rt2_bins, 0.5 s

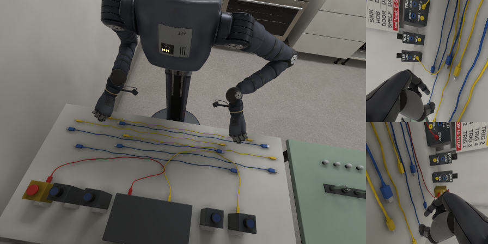R 308 -328 81, 15 -62 -77, 97 23 0, 10, tips 16 29 124, 15 65 126, 6 43 74, -10 40 66, -21 39 60. L 310 369 84, 16 62 -77, -97 25 0, 9, tips 16 -30 124, 15 -64 126, 6 -43 74, -10 -40 66, -22 -39 60. Base. Camera 698 86 850, -49 -1 -87, -14 99 7

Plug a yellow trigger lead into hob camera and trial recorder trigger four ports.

0 101 141 97 129 127 88 229 128 128 128 128 128 128 128 128 128 128 128 128 128 128 128 96 181 95 129 126 173 231 128 128 128 128 128 128 128 128 128 128 128 128 128 128 128 128 128 128
